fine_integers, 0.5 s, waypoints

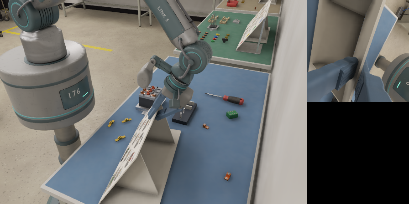R 535 -7 240, -47 -15 -87, -84 -25 49, 2. Base. Camera 884 -535 732, -45 69 -57, 84 54 -2
53518,-665,24013,21648,-16120,-4127,215,0,0,0

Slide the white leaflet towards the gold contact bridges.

53324,-668,23753,21612,-16096,-4154,4215,28,-17,-1
